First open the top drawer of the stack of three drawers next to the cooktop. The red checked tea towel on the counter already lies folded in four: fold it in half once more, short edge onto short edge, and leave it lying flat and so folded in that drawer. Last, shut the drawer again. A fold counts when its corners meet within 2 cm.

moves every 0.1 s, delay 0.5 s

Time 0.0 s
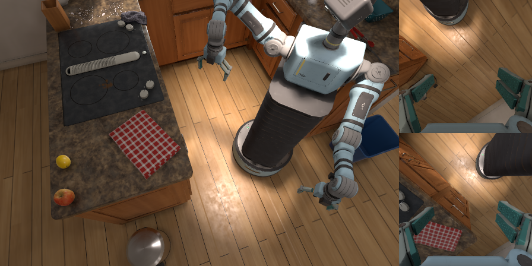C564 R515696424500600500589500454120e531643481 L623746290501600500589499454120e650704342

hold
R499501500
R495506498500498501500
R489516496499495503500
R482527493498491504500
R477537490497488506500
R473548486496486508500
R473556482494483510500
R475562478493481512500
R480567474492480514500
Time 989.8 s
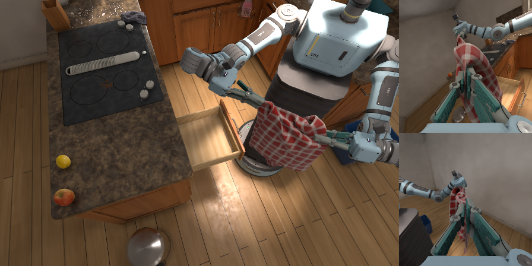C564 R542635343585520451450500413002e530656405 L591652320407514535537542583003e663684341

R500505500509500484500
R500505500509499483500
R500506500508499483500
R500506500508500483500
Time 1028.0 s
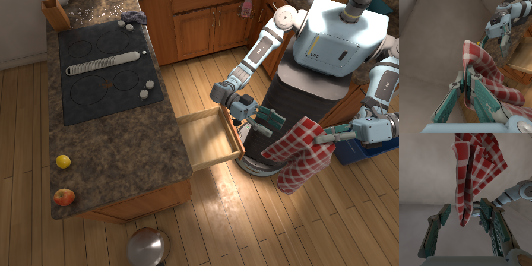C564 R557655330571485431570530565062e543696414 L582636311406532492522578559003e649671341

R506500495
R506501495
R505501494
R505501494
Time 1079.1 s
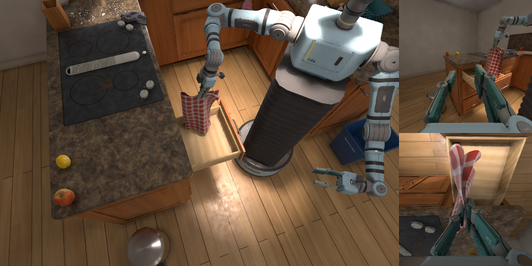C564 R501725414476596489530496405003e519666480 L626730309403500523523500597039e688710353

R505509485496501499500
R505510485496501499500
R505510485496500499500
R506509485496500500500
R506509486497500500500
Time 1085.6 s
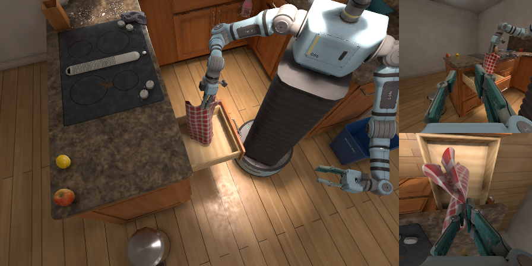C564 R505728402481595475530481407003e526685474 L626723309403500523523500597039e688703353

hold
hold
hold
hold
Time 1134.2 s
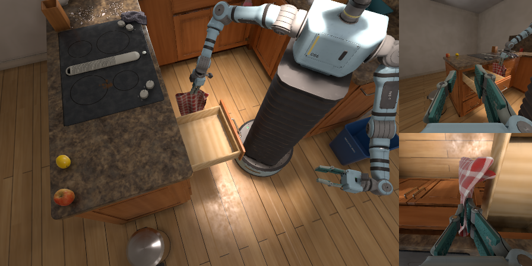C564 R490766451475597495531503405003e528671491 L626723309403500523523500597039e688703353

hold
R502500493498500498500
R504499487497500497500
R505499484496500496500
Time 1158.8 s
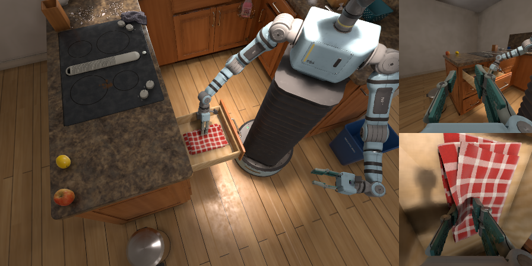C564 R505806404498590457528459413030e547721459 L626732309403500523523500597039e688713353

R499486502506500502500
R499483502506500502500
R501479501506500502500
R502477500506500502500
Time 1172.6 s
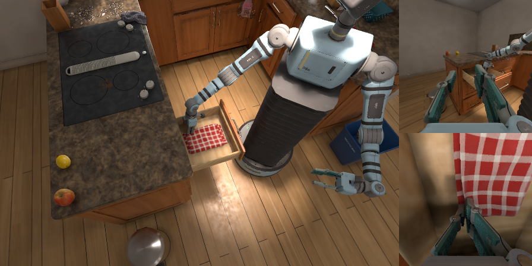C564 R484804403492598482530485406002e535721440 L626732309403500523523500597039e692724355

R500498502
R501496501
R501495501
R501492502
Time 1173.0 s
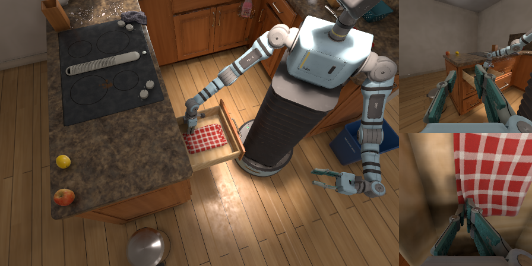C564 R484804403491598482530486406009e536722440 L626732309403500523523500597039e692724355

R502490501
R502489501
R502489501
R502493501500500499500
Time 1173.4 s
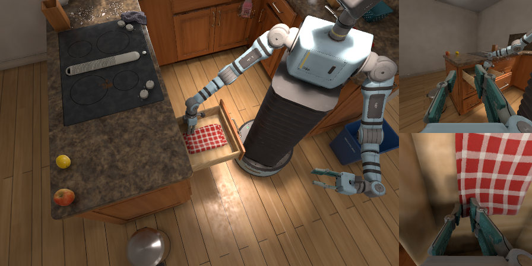C564 R484803404491598482531486406018e536722442 L626732309403500523523500597039e692724355

hold
hold
hold
R503500500500495500520
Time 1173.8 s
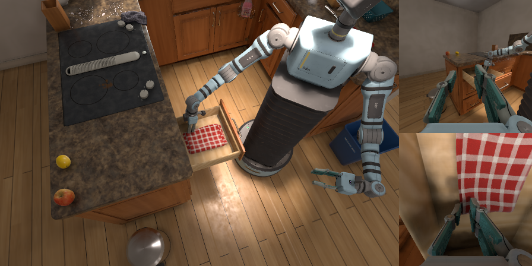C564 R485799404491598482530486406018e536723447 L626732309403500523523500597039e692724355

R506500501500489500500
R508500502500484500500
R508500501500482499500
R509500500500481499500
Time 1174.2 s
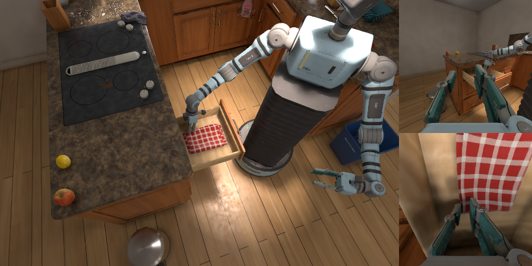C564 R485798404492598482530486406018e536723448 L626732309403500523523500597039e692724355

R509500501501481499500
R509500502501481499500
R509501502500481499500
R510500502500482500500
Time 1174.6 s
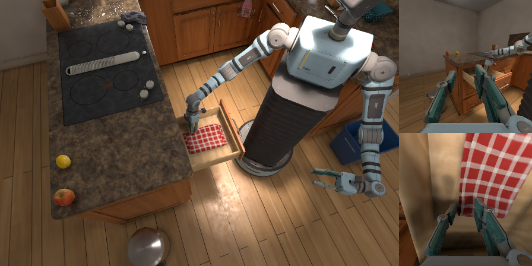C564 R488798405495598481546486412038e536724450 L626732309403500523523500597039e692724355

R510500502500482500500
R509500502500481499500
R509500502500481499500
R509500502499481499500
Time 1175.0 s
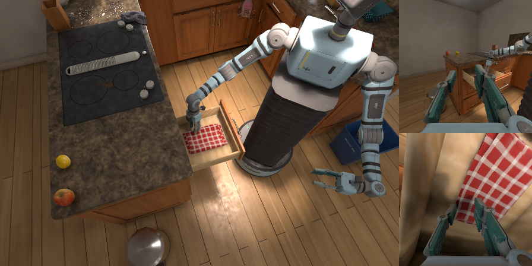C564 R491798405501598482569486429038e536724450 L626732309403500523523500597039e692724355

R510500502499481499500
R509500503500482499500
R509500503500482499500
R509500502500481499500
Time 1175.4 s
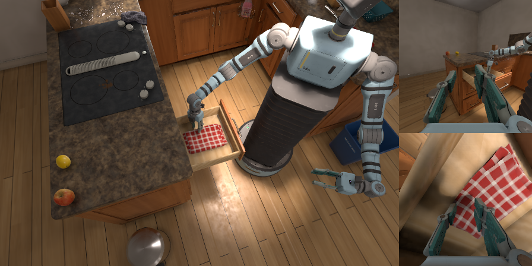C564 R495798406506598483586486450038e537724451 L626732309403500523523500597039e692724355

R510499502499481499500
R510499502499481499500
R509500503499482499500
R509500502499481499500
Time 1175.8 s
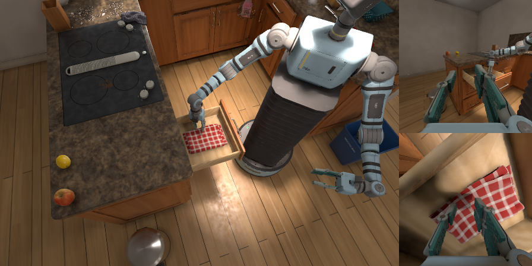C564 R499798407512598484596485476038e537724452 L626732309403500523523500597039e692724355

R508499502499481499500
R508499503500482499500
R509500504500482499500
R509500504499481499500
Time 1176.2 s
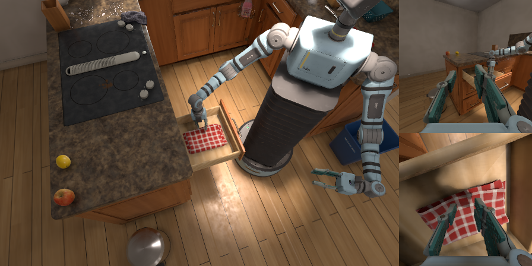C564 R503798408517598487599484504038e538725452 L626732309403500523523500597039e692724355

R509500503499481499500
R509501503499482499500
R509501503499482499500
R509500504499482499500
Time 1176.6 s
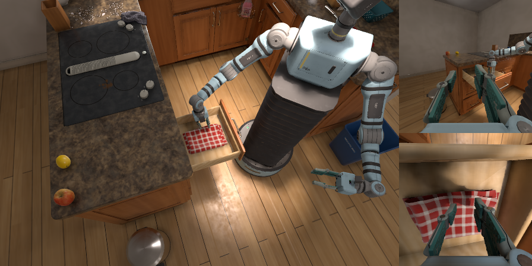C564 R506798409521597492594483531038e538725452 L626732309403500523523500597039e692724355

R509500503499481499500
R509500503499481498500
R508499503499481498500
R508499503499482499500
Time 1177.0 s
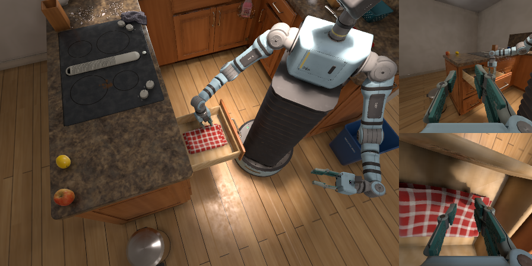C564 R510798410523597496581483555038e539726452 L626732309403500523523500597039e692724355

R508500503499482499500
R507500503499484499500
R505500503499488499500
R503500502500493499500
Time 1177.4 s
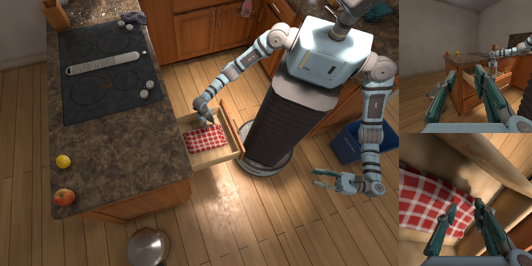C564 R514798412525597501562483576038e541728452 L626732309403500523523500597039e692724355

hold
hold
R502500500500494499500
R505500502499488499500
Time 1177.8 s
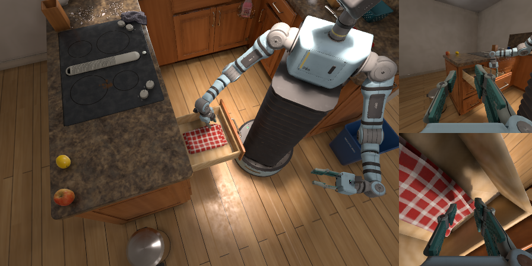C564 R517798413525597506542484589038e542729452 L626732309403500523523500597039e692724355

R507500503499484499500
R508501504499482499500
R508500503499482498500
R508500503499481498500
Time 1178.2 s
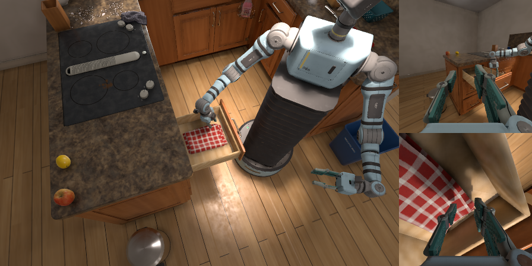C564 R517798413526596508537483591038e543729452 L626732309403500523523500597039e692724355

R508501503499481498500
R507501503499481498500
R507500504499482498500
R507500504499481498500
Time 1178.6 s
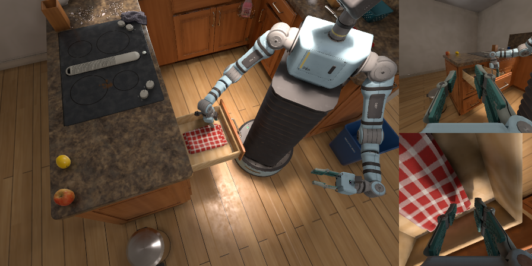C564 R520798414525596512513484598038e544730452 L626732309403500523523500597039e692724355

R507501503499481498500
R508501503499481498500
R507501503499482498500
R507500503499482498500
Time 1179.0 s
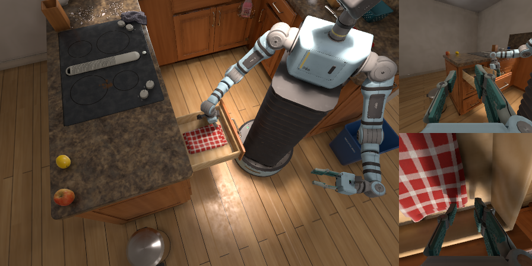C564 R523798415523596517485486598038e547732452 L626732309403500523523500597039e692724355

R506500503499484498500
R505500502499487498500
R503500501500493499500
hold
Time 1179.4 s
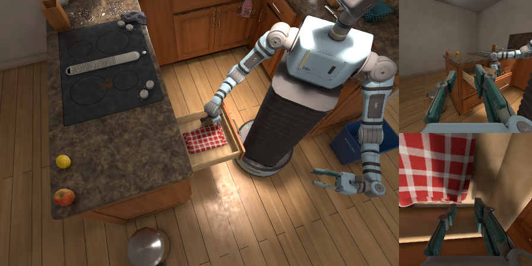C564 R527799417520596522458488590038e549734452 L626732309403500523523500597039e692724355

hold
R500500500500500500500
R500501500
R500505500
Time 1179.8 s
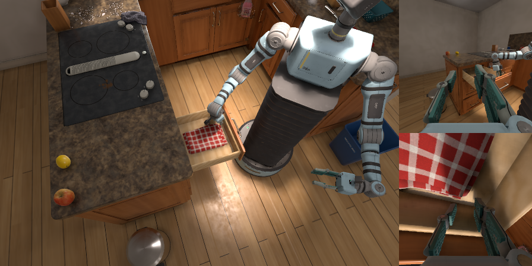C564 R529799418517595524440491579038e552735453 L626732309403500523523500597039e692724355

R500509500499500499500
R501511500
R501512500499500499500
R500510500499500500500
R500508500
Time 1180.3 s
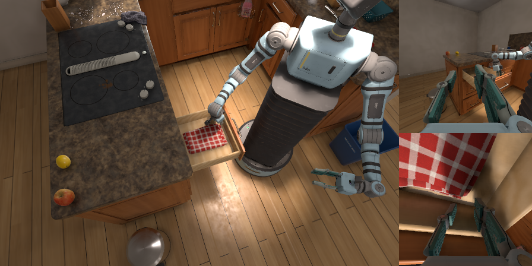C564 R529799418517595525439491579038e552735453 L626732309403500523523500597039e692724355

R500506500499500500500
R500505500
R499504500
R499504500
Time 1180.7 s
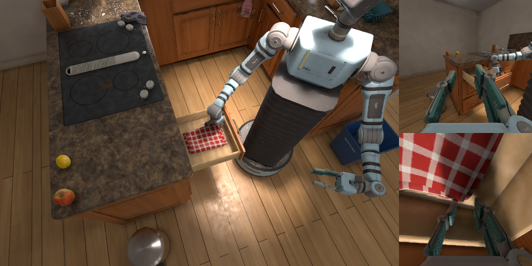C564 R529804417519595524439493579038e553736452 L626732309403500523523500597039e692724355

R499504499
R500505499
hold
hold
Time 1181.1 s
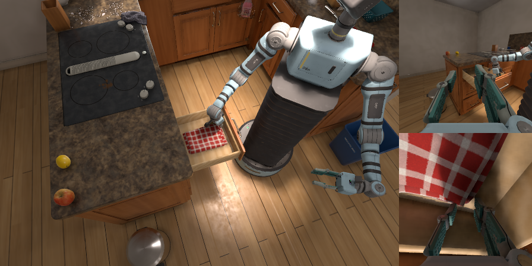C564 R529807418519595523439493579038e553736451 L626732309403500523523500597039e692724355

hold
R500501501
R500502501
hold
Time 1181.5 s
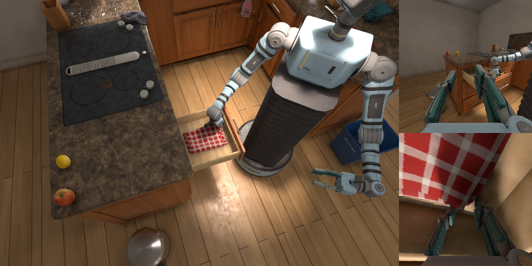C564 R529809417519595523439493579038e553736450 L626732309403500523523500597039e692724355

hold
R501502501500500500490
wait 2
R501502499
hold
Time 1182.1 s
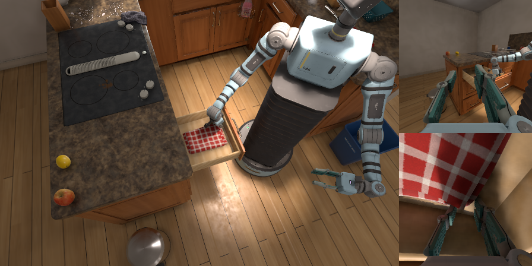C564 R529809417519596523439493579038e553736450 L626732309403500523523500597039e692724355

hold
R501502499500500499493
hold
R501502499500500500493
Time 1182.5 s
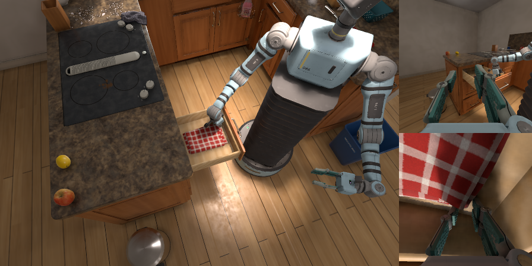C564 R529809418518596523439493579029e554736450 L626732309403500523523500597039e692724355

hold
R501502500499500499500
hold
hold
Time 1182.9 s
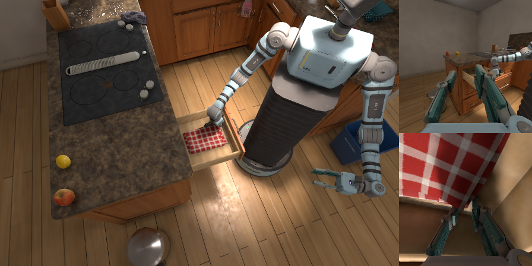C564 R529809418518595523439492579025e554736450 L626732309403500523523500597039e692724355

R501500500
R501499500
R500498500
R500497500
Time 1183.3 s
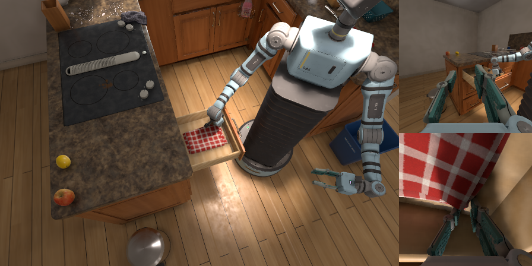C564 R529809417518596523439493579022e554736450 L626732309403500523523500597039e692724355

hold
hold
hold
R500499500500500500515
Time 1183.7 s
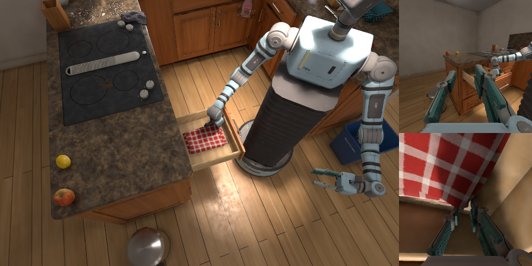C564 R529808417519596523439493579021e554736450 L626732309403500523523500597039e692724355

R501498501
R501498501
R501498500
R500497500
R500496500
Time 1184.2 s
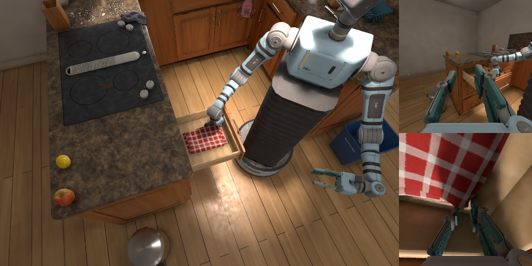C564 R529808417519596523439493579021e553736451 L626732309403500523523500597039e692724355

R500492500
R500488501
R499486502
R497486502
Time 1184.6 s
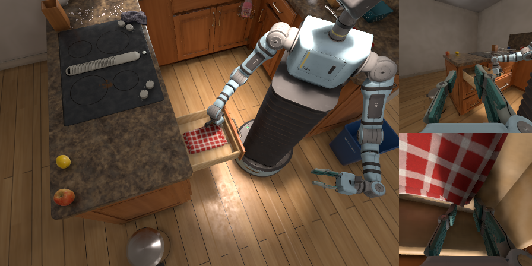C564 R529807418519596523439493579036e554736451 L626732309403500523523500597039e692724355

R494484503
R491484504
R490484505
R490486505
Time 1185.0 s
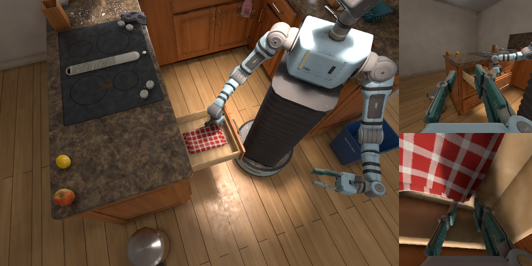C564 R529804418518596522439493579036e553736453 L626732309403500523523500597039e692724355

R494491504
R498497501
hold
hold
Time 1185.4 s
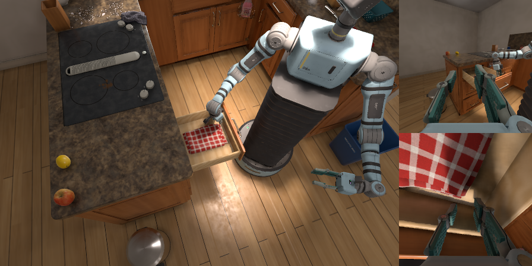C564 R527797419518596522439493579036e550734456 L626732309403500523523500597039e692724355

R500490499499505502464
R500480498497510505500
R503474497496514506500
R506473497496516507500
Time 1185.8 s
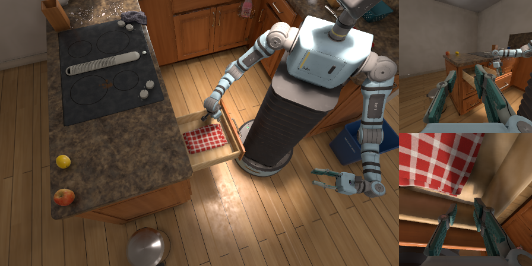C564 R524793420519596523439493579036e547732457 L626732309403500523523500597039e692724355

R512475498496518506500
R517477498496518505500
R521482500497518505500
R523486502498518504500
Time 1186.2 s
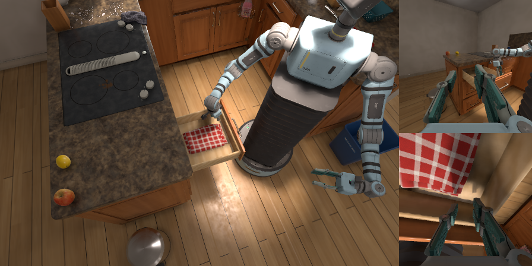C564 R524789419517597520445493583027e546731460 L626732309403500523523500597039e692724355

R525490503497519503500
R525494504497519503500
R524497505497519502500
R522500505496519502500
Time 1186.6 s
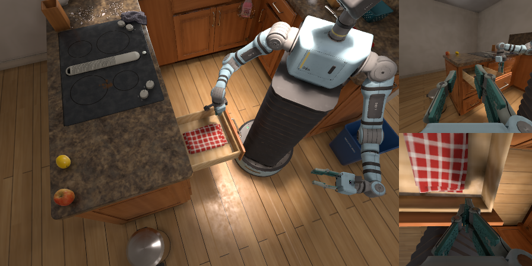C564 R529778418509599510468494594000e544727470 L626732309403500523523500597039e692724355

R519503505496518502500
R517505505496518502500
R516506505496518501500
R515507505496519501500
